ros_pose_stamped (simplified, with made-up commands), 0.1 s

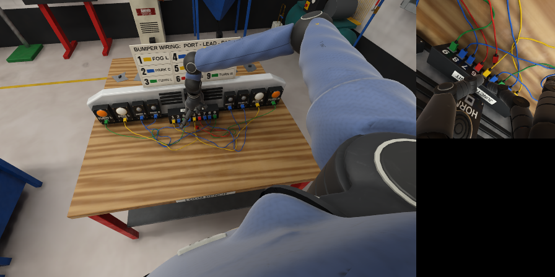R 823 -373 982, 23 -11 -97, -24 96 -17, 63, tips 0 -16 176, 15 125 157, -15 14 178. Base. Head -30 53. Camera 122 -46 1751, 52 -30 -80, -51 -86 0
pose: {position: {x: 0.8234, y: -0.3732, z: 0.9819}, orientation: {x: -0.131, y: 0.983, z: -0.072, w: 0.107}}
gripper: {position: 0.0628}
thumb: {thumb_x: 0.0000, thumb_y: -0.0157, thumb_z: 0.1764}
index: {index_x: 0.0152, index_y: 0.1248, index_z: 0.1569}
middle: {middle_x: -0.0152, middle_y: 0.0144, middle_z: 0.1782}
base: {forward: 0.0000, left: 0.0000, turn_left: 0.000}
head: {pan: -0.532, tilt: 0.918}

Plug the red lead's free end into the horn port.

pose: {position: {x: 0.8093, y: -0.3742, z: 0.9711}, orientation: {x: -0.220, y: 0.968, z: -0.053, w: 0.109}}
index: {index_x: 0.0152, index_y: 0.1262, index_z: 0.1555}
middle: {middle_x: -0.0152, middle_y: 0.0147, middle_z: 0.1776}
